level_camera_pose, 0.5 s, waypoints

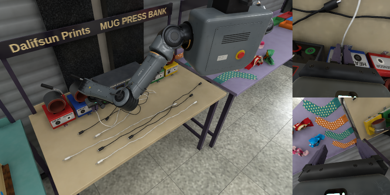R 551 387 1464, 0 100 0, -95 0 -30, 94. L -345 879 876, -16 97 20, -79 0 -61, 11. Base. Camera 1730, 0 66 75, 100 0 0
R638597616500600500405500470094 L414720469484597520421500439011 B500500500

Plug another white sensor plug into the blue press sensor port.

L414720469488598516421500439000
